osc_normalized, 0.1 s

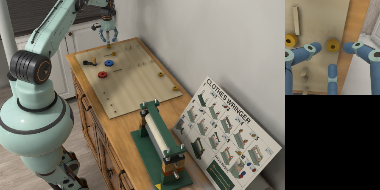R 483 454 56, 0 0 -100, 40 92 0, 42, tips 0 -29 147, 25 14 146, -25 15 146. Base. Camera -50 -1070 1061, 33 67 -67, 90 -44 1

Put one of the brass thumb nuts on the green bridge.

[-0.007, 0.003, -0.064, 0.000, 0.000, 0.000, 0.40, 0.000, 0.000, 0.000, 0.000, 0.000, 0.000, 0.000, 0.000, 0.000, 0.000, 0.000, 0.000]
